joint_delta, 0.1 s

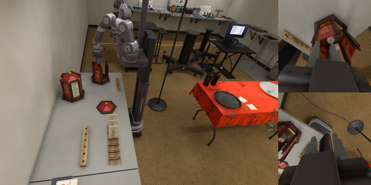R joints 68 6 37 122 0 15 -23, 156 -426 335, 0 0 -100, -71 -70 0, 40. L joints -42 24 49 81 1 25 73, 343 -65 268, 0 -1 -100, 54 -84 1, 26. Torso joints 918. Base. Camera 295 1415 1105, -22 -74 -63, -97 19 13

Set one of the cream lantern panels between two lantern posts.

R500500500500499499501500 L567432545587491444411500 B500500500
